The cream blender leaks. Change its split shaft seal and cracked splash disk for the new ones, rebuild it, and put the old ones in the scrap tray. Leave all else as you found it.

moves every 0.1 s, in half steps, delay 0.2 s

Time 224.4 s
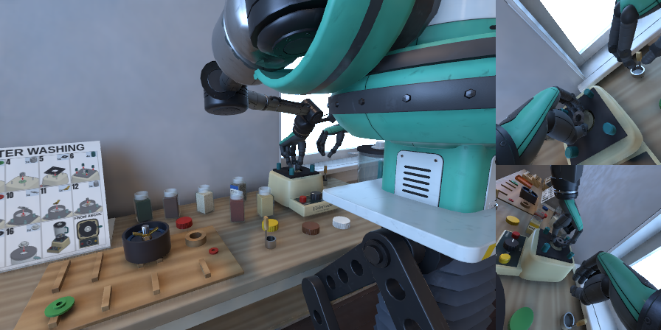C513 R574546486474596502404474506010t515535624i521559625m504560625r488560622l473562609e633452429 L539553466501600499546499411022t516472624i524436625m506435625r490457556l478458551e488491386

L497496498501448503500e553516507
L497496498500450500500e554508506
L498494496500458500500e547500506
L498494496499470502500
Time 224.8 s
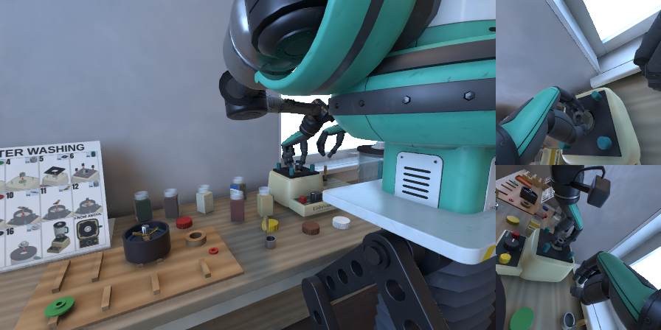C513 R574546486474596502404474506010t515535624i521559625m504560625r488560622l473562609e633452429 L539553466500600500575499433022t515472624i524436625m507435625r490457556l478458551e498493388

L498496496499484502500
hold
hold
L498496496500500500500
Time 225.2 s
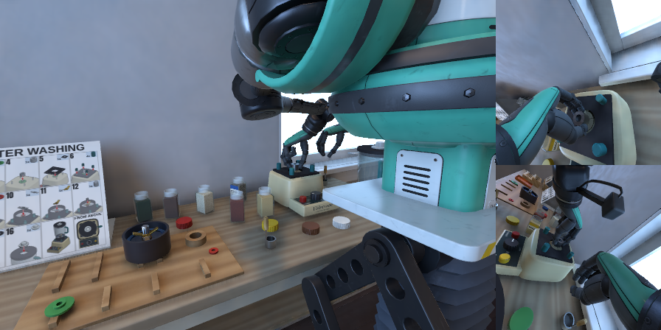C513 R574546486474596502404474506010t515535624i521559625m504560625r488560622l473562609e633452429 L539553466500600499584500445022t515472624i524436625m507435625r490457556l478458551e503493388

hold
hold
L499498497
hold
Lt500479493i498510497m499510496
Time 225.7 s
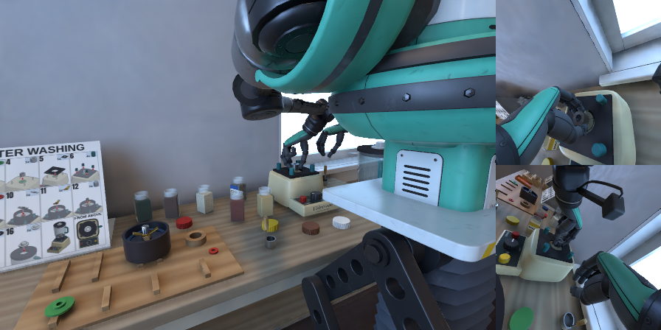C513 R573546486474596502404474506010t515535624i521559625m504560625r488560622l473562609e633452429 L539553466500600500584500446022t515472624i524436625m507435625r490457556l478458551e504493388

hold
Lt500487496i499506498m500506497
Lt500498500i500501500m500501500
Lt500501500i500499500m500499500
Lt500501500i500499500m500499500
Lt500501500i500498500m500498500
Lt500502500i500498500m500497500
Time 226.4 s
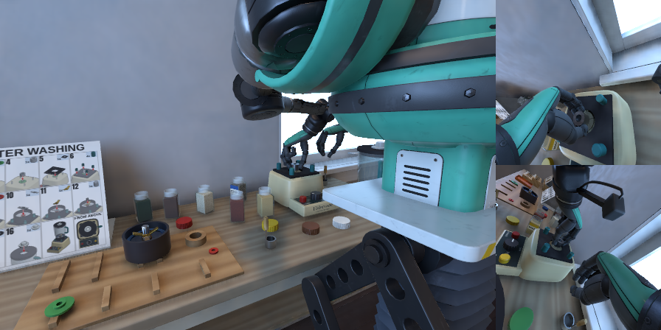C513 R573546486474596502404474506010t515535624i521559625m504560625r488560622l473562609e633452429 L539553466500600500584500446026t515475625i524434625m506433626r490457556l478458551e504493388

Lt500507500i499492500m500493500r500502502l500501502
Lr500503504l500501503
Lt500504500r500503504l501502506
Li500499500r500501506l500501504
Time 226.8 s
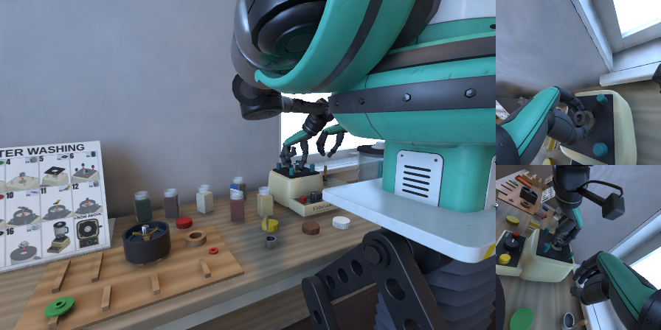C513 R573546486474596502404474506010t515535624i521559625m504560625r488560622l473562609e633452429 L539553466500600499584500445036t515479624i524428626m506428625r490458557l478459552e504493388

L500498500500502500500l500500502
L498498499500510500500t500499500r500499503l500500502
L498498499500524500500r500500502
L498498499500540500500r500500502
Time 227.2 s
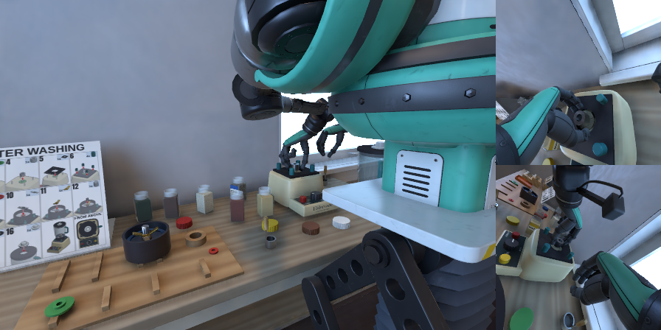C513 R573546486474596502404474506010t515535624i521559625m504560625r488560622l473562609e633452429 L539553466500600499583500444041t515481624i524426626m507426625r490460564l478460556e503493388

L498498499500552500500l500500501
L498500499500558500500
L500500500501562498500e439492487
L500500500499562497500l501501501e441490486
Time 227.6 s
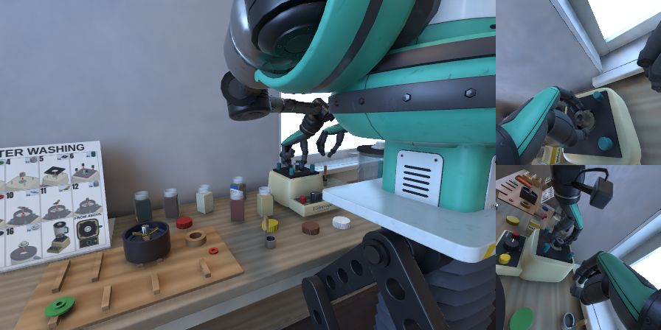C513 R573546486474596502404474506010t515535624i521559625m504560625r488560622l473562609e633452429 L539553466499600499563500423040t515480624i524426626m507426625r490460566l478460558e492493387

L500500500499562497500e445492484
L500502500498562499500e453496484
L500500500500562500500e458494483
L500498500501562498500e463494484
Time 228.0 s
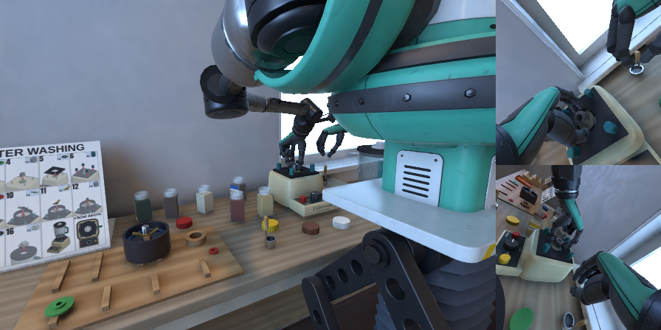C513 R573546486474596502404474506010t515535624i521559625m504560625r488560622l473562609e633453429 L539553466500600499525499403040t515480624i524426626m507426625r490460566l479461559e482492384

L500498500501562498500e469492486
L500498500499562497500
L500500500499562497500
L500500500499562497500
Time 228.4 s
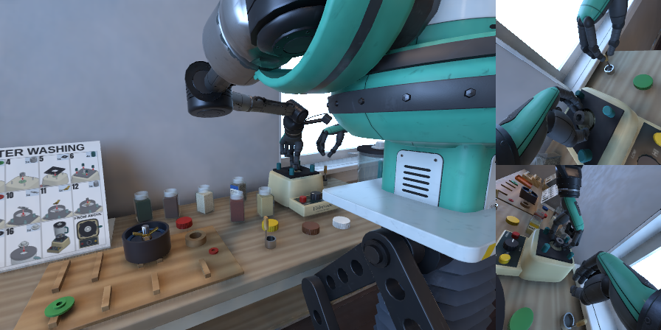C513 R573546486474596502404474506010t515535624i521559625m504560625r488560622l473562609e633452429 L539553466499600499481499402040t515480624i524426626m506426625r490460566l479461559e475490381

L499500502500562500500
L500500500500562500500
L500500500500562500500
L500502500498562499500
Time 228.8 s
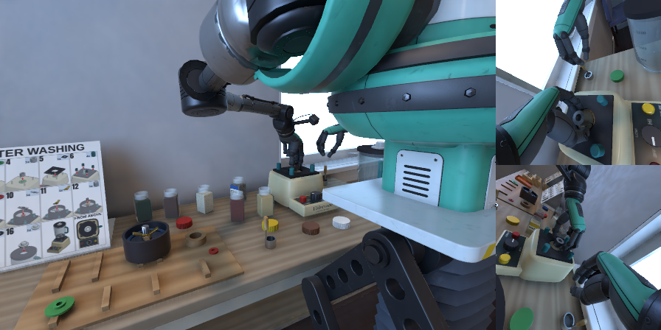C513 R573546486474596502404474506010t515535624i521559625m504560625r488560622l473562609e633452429 L539553466499600499441499419040t515480624i524426626m506426625r490460566l479461559e475491380

L500502500498562499500
L500500500501562498500
L500500500501554498500
L501500498500540500500
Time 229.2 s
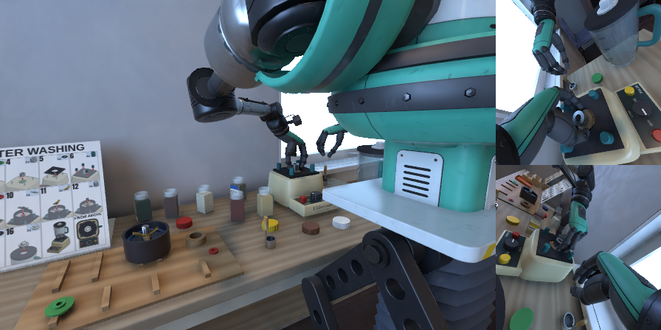C513 R573546486474596502404474506010t515535624i521559625m504560625r488560622l473562609e633452429 L538553466500600499413499451040t515480624i524426626m506426625r490460566l479461559e482494383

L501498498500524500500
L498498499502512501500
hold
hold
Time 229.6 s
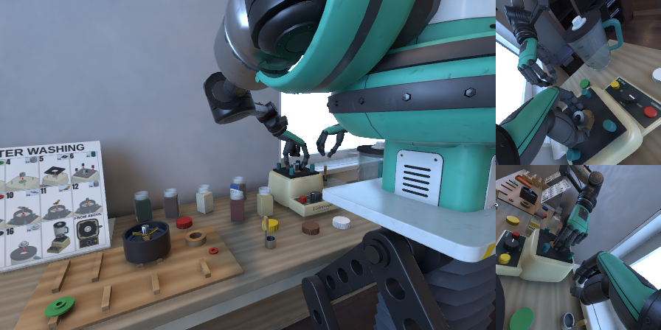C513 R573546486474596502404474506010t515535624i521559625m504560625r488560622l473562609e633452429 L539553466500600499403500474040t515480624i524426626m506426625r490460566l479461559e488494385

hold
Lt500498500i500502500m500502500
Lt500495500i500505500m500505500
Li500505500m500505500
Lt500495500i500506500m500505500
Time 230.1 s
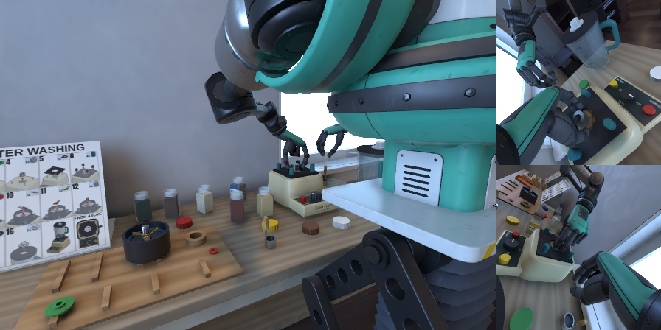C513 R573546486474596502404474506010t515535624i521559625m504560625r488560622l473562609e633452429 L538554466500600500403500475037t515479624i524427626m506427625r490460566l479461559e488494385

Lt500496500i500506500m500505500
Lt500496500i500506500m500505500
Lt499500500i500501500m500501500
L500500500500494500500t500492498i499504499m500504498r500500499
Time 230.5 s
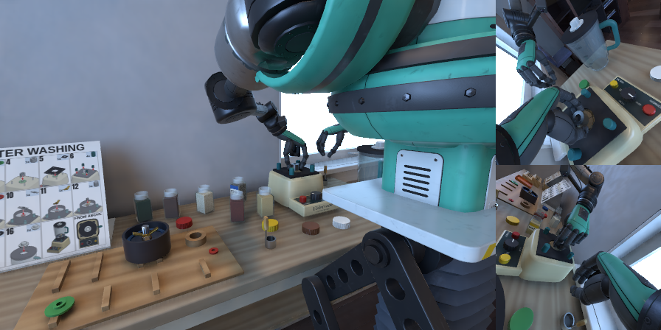C513 R573546486474596502404474506010t515535624i521559625m504560625r488560622l473562609e633452429 L538553466500600500403500475026t516474625i524434626m506433626r490460566l479461559e488494385

L499500502500486500500t501483495i499508497m499507496r500500497l500500498
L500498500500474500500t502476492i498511496m499511495e470496491
L500498500500462500500r500500497l501500497
L500498500500452500500i498511497m500510497r500500497
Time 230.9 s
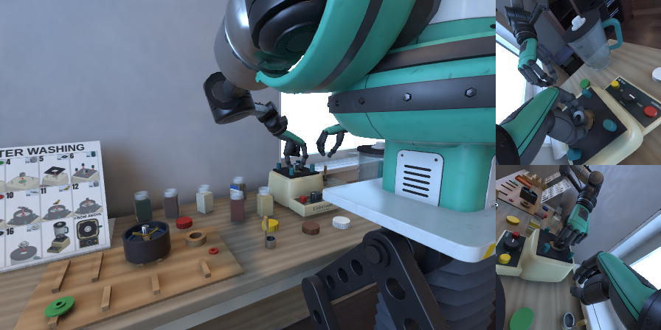C513 R573546486474596502404474506010t515535624i521559625m504560625r488560622l473562609e633452429 L538554466500600499405499469023t515473624i524435625m506434625r490460564l479461558e485494384

L500498500500448500500t501483496i499509498m500508498r500500497l501499498
L499496502500448500500t501485496i499508498m500507498r500500497l500500498
L499498502500448500500r500500497l500500498
L499498502500448500500m500508497l500500498
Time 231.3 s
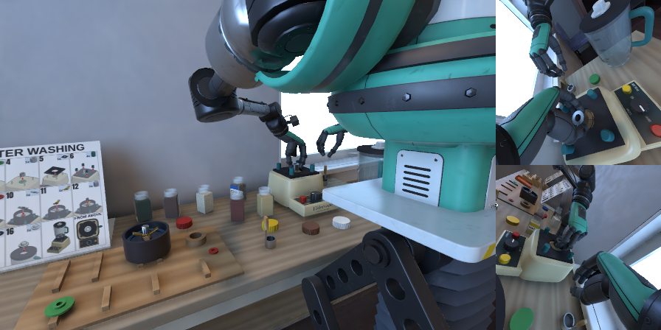C513 R573546486474596502404474506010t515535624i521559625m504560625r488560622l473562609e633452429 L539553465500600499420499440022t515472624i524435625m506434625r490460561l479460555e477492381

L500498500500446500500t502482495i499509497m500509497r500499498l500499498e486476500
L500496500500446500500t502483495l500499498
L500496500500446500500r500499499
L500496500500446500500t502481494i498510497r499499499l500499499
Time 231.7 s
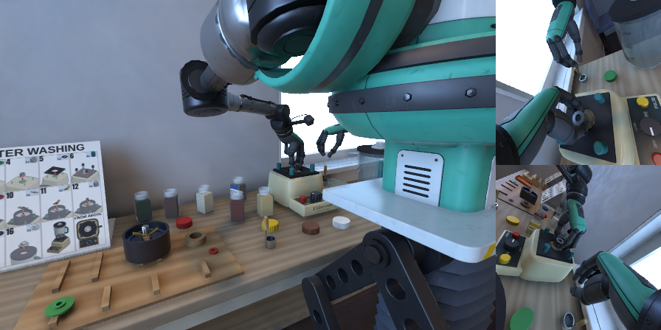C513 R573546486474596502404474506010t515535624i521559625m504560625r488560622l473562609e633453429 L539553466500600499447499415022t515472624i524436625m507434625r490460558l479460553e474489381

L500496500500448500500t502479493i498511497m499510496
L500496500502448501500t502478493m499511496r500499499l500499499
L500496500502446501500r500498499
L500496500500446500500
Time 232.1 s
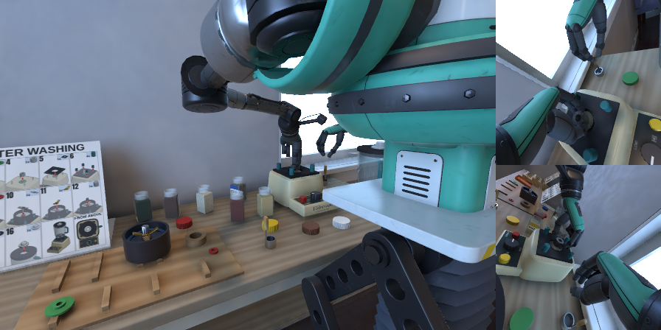C513 R573546486474596502404474506010t515535624i521559625m504560625r488560622l473562609e633452429 L539553466500600499481499402022t516472624i525436625m506434625r490459557l478459551e476489382

L499496502500448500500e531498514
L500496500499448502500
L498496499499448502500
L498496499500448500500
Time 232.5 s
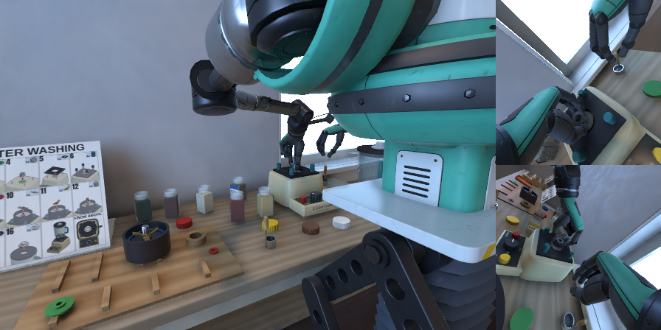C513 R573546486474596502404474506010t515535624i521559625m504560625r488560622l473562609e633452429 L539553466500600500518500402022t515472624i525436625m506435625r490457556l478458551e482490384

L500496500500448500500
L500494500499446502500
L498494499499448502500e554498513
L498494499501450503500e553496512
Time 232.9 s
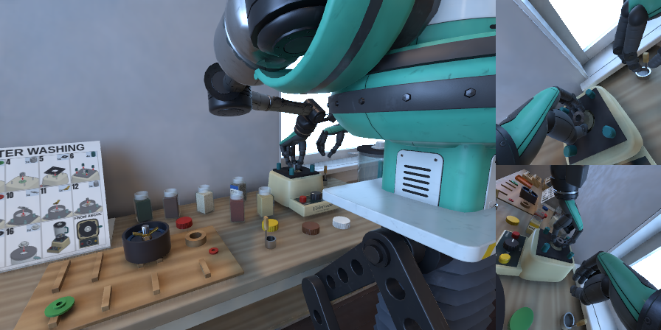C513 R573546486474596502404474506010t515535624i521559625m504560625r488560622l473562609e633452429 L539553466501600499552499415022t515472624i525436625m506435625r490457556l478458551e491491387

L498494499502452501500e552498509
L498496499500462500500e544500506
L499494497500474500500e531498504
L499496497499486502500
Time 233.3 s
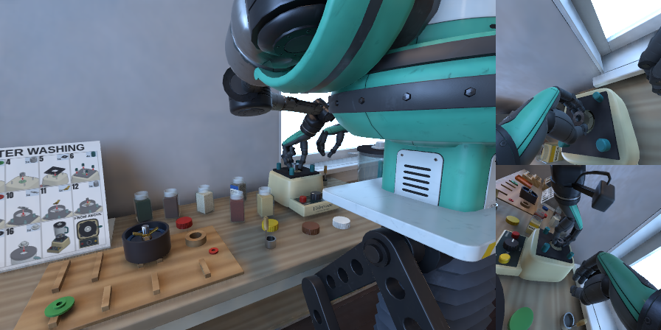C513 R574546486474596502404474506010t515535624i521559625m504560625r488560622l473562609e633452429 L539553466500600500579500438022t515472624i525436625m506435626r490457556l478458551e501491389

hold
hold
hold
hold
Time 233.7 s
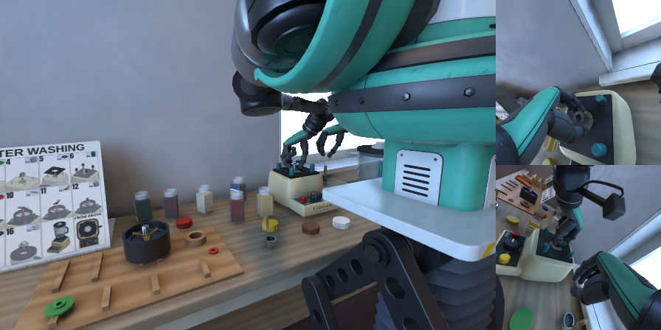C513 R573546486474596502404474506010t515535624i521559625m504560625r488560622l473562609e633452429 L539553466500600499584500445022t515472624i525436625m506435626r490457556l478458551e504491389

L499498497i497511496
hold
hold
hold
Lt502484495i499508497m500507497
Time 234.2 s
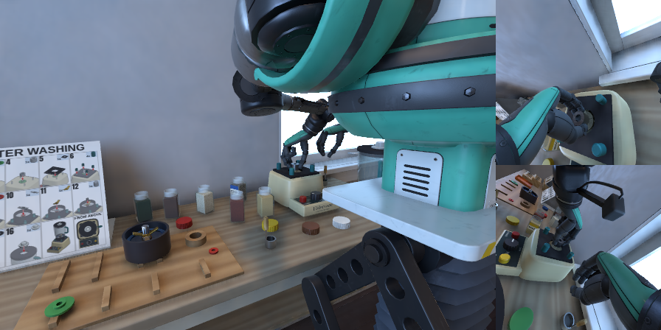C513 R573546486474596502404474506010t515535624i521559625m504560625r488560622l473562609e633452429 L539553466500600499583500445024t516473624i524435625m506434626r490457556l478458551e504491389

Lt500495499i500502499m500502499
Lt500501500i500499500m500499500
Lt500501500i500499500m500499500
Lt500502500i499499500m500499500
Lt500502500i499498500m500498500
Lt500506500i500494500m500494500r500501502l500501501
Lt500506500i500491500m500493500r500503503l500501504
L500500500i500494500r500502506l500501503
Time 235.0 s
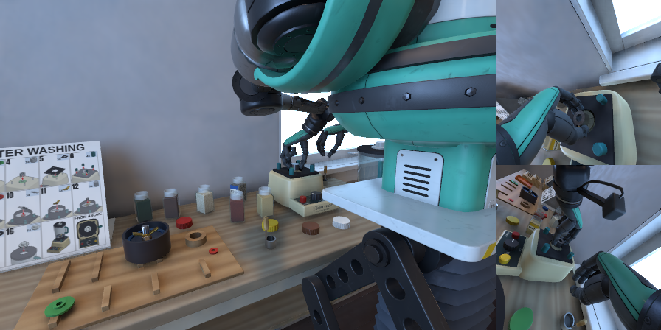C513 R573546486474596502404474506010t515535624i521559625m504560625r488560622l473562609e633452429 L539553466500600499584500445034t516478625i524429625m506429626r490458557l478459551e504491389

Li500498500r500500504l501501505
L500500500500502500500r500500503
L500498500500508500500r500500502l500500503
L498496499501520498500r500500502l500500502
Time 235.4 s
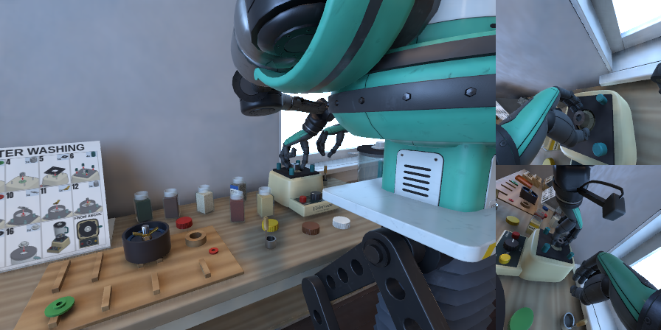C513 R573546486474596502404474506010t515535624i521559625m504560625r488560622l473562609e633452429 L539553466500600499583500445041t516481624i524425625m506425626r490459562l479460556e504491389

L498496499501536498500r500500502
L500498500500550500500t499500500r500500502
L500500500500558500500l500500501
L500498500500560500500r500500501e439490487
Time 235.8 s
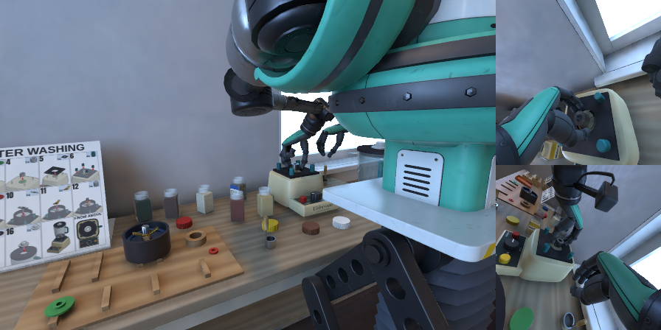C513 R573546486474596502404474506010t515535624i521559625m504560625r488560622l473562609e633452429 L539553466500600499569500427041t515481624i524425625m506425626r490459565l478460558e496491388

L498498499501562498500e440488485
L500500500501562498500l501501501e445490484
L499502497499562497500
L499502497498562499500
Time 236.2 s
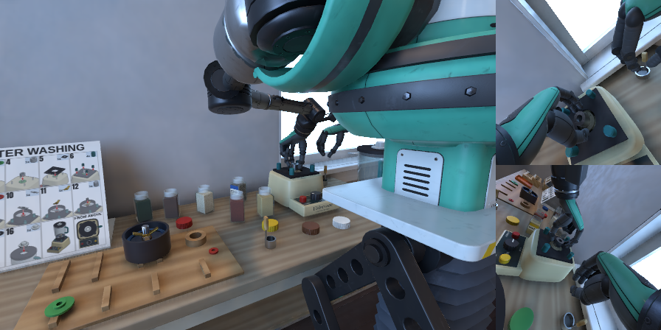C513 R573546486474596502404474506010t515535624i521559625m504560625r488560622l473562609e633452429 L539553466500600500527500404041t515481624i524425625m506425626r490459565l479461560e484489385

L500498500498562499500
L499498502501562498500
L499500502501562498500
L500500500499562497500e480492494
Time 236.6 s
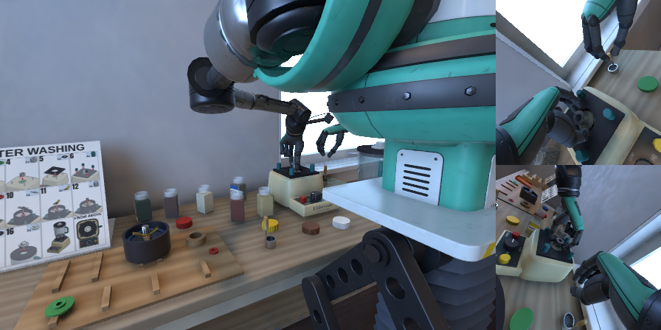C513 R573546486474596502404474506010t515535624i521559625m504560625r488560622l473562609e633452429 L539553466499600499489499401041t515481624i524425625m506425626r490459566l479461560e477489382

L502500501498562499500e489492498
L499500502500562500500e497500498
L499500502501562498500
L500500500499562497500
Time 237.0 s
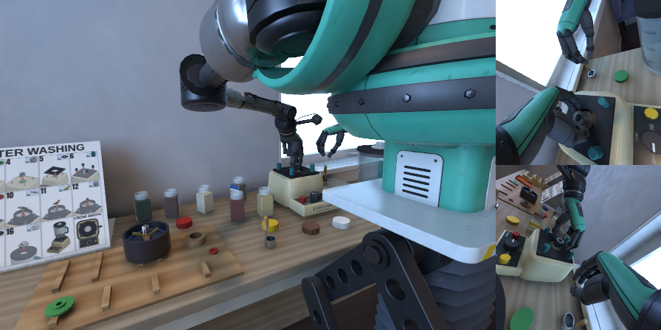C513 R573546486474596502404474506010t515535624i521559625m504560625r488560622l473562609e633452429 L539553466499600499448499415041t515481624i524425625m506425626r490459566l479461560e474488381

L500502500498564499500
L500500500500564500500
L500500500500562500500
L501500498500556500500
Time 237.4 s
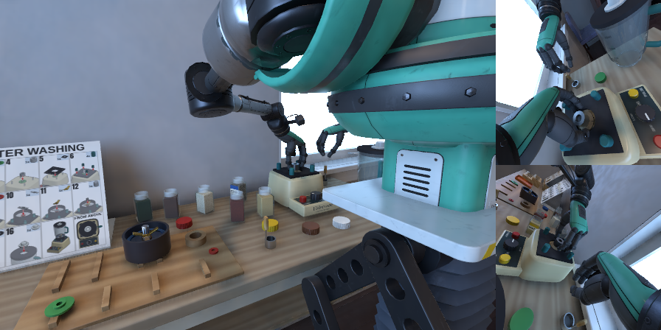C513 R573546486474596502404474506010t515535624i521559625m504560625r488560622l473562609e633452429 L539553466500600499417499445041t515481624i524425625m506425626r490459566l479461560e479492382

L501498498501542498500
L499500497500526500500
L498500499500512500500
hold
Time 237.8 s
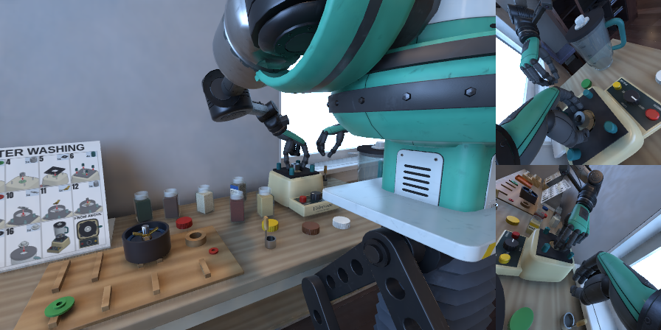C513 R573546486474596502404474506010t515535624i521559625m504560625r488560622l473562609e633452429 L539553466500600499404500474041t515481624i524425625m506425626r490459566l479461560e487493385

hold
Lt500499500i500501500m500502499
Lt500495500i500505500m500506499
Li500505500
Lt500495500i500505500m500505500
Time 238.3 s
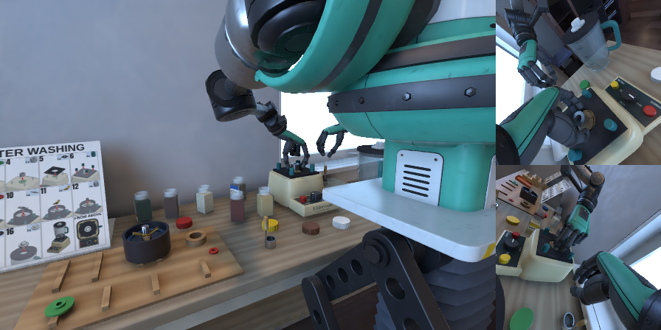C513 R573546486474596502404474506010t515535624i521559625m504560625r488560622l473562609e633452429 L539553466500600499403500474037t515480624i524427625m506428625r490459566l479461560e488493385

Lt500496500i500505500m500504500
Lt500496500i500505500m500504500
Lt500498500i500505500m500504500
Lt500501500i500506500m500499500
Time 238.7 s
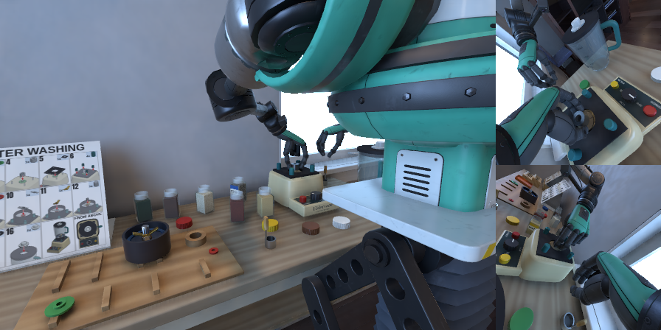C513 R573546486474596502404474506010t515535624i521559625m504560625r488560622l473562609e633452429 L538553466500600499403500474026t515475625i524434626m506434625r490459566l479461560e488493385

Lt501493498i499503499m500502499l500500499
Lt501484496i499506498m500506498r500500498l500500498
Lt502481495i499506497m500507497r500500497l501500497
L500500500500496500500t502483496i499507498m500506498r500500497
L500500500500490500500i498508498m500507498r500500497l501500497
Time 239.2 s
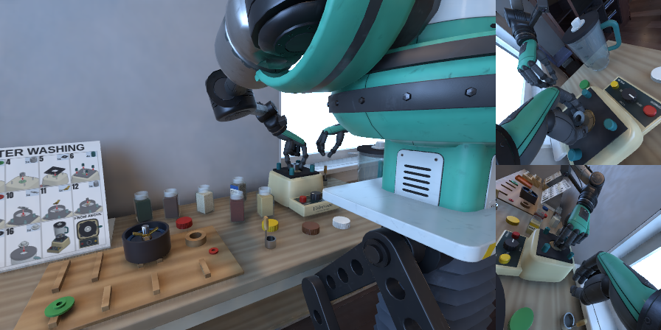C513 R573546486474596502404474506010t515535624i521559625m504560625r488560622l473562609e633452429 L538553466500600499403500474023t515473624i524435625m506435625r490459564l479461558e488493385

L501498498502478501500r500500497
L501500498502464501500t502483495i498509497r500500497l500500498e459494486
L500500500500454500500i499509497m500508497r500500497l500500498e454490485
L500500500500450500500t502482495l500500498
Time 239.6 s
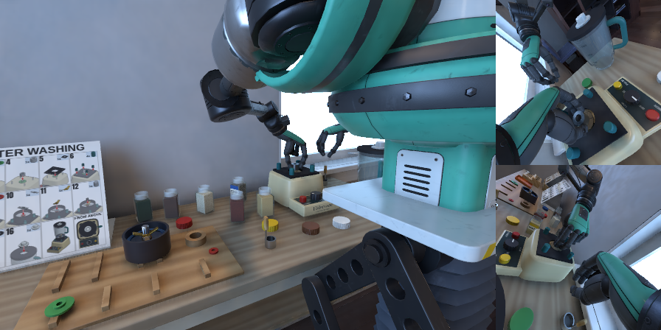C513 R573546486474596502404474506010t515535624i521559625m504560625r488560622l473562609e633452429 L539553466500600500408499460023t515473624i523435625m506435625r490460560l479461555e483493384

L500500500500448500500t502481495r500499498l500499498
L500498500500448500500r500499498
L500498500500446500500t503480494i498510497m500509497l500499499
L500498500500446500500r499499499l500499499
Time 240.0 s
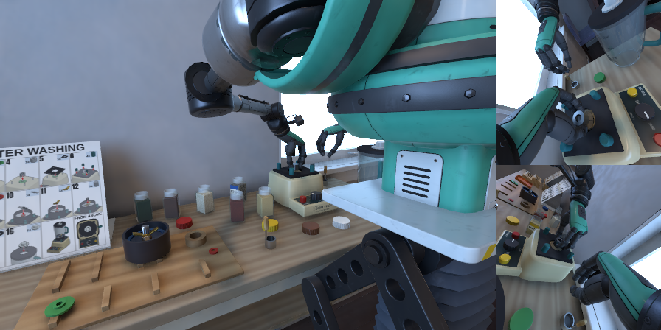C513 R573546486474596502404474506010t515535624i521559625m504560625r488560622l473562609e633452429 L539553466500600499431499428022t514473624i524436625m506435625r490459557l479460552e476490381

L500496500500446500500t503478493i498511497m499510496
L502496501500448500500t503477493r500499499l500499499
L502496501500448500500r500499499l500499499e508488506
L500496500500446500500r500499499e512490508
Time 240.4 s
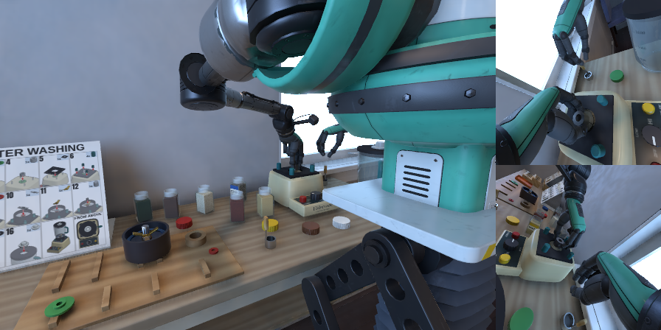C513 R573546486474596502404474506010t515535624i521559625m504560625r488560622l473562609e633452429 L539553466500600499462499408022t514473624i524436625m506435625r490458556l478459551e474487381

L500496500500446500500
L500498500500446500500
L500496500500448500500
L500498500500448500500
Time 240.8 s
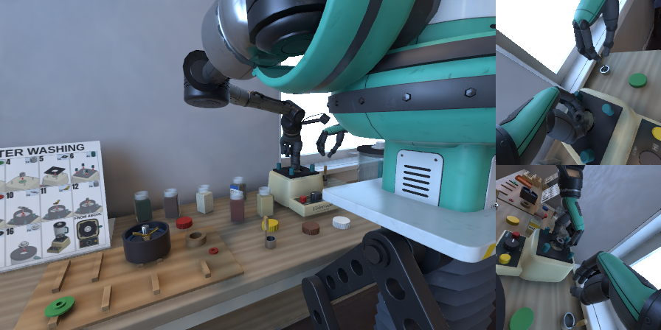C513 R573546486474596502404474506010t515535624i521559625m504560625r488560622l473562609e633452429 L539553466500600499493499400022t515472624i524435626m505435625r490457556l478458551e477486383

L500498500500448500500
L500496500501446503500e540500516
L500496500499446502500e545498516
L500496500499448502500e546500515
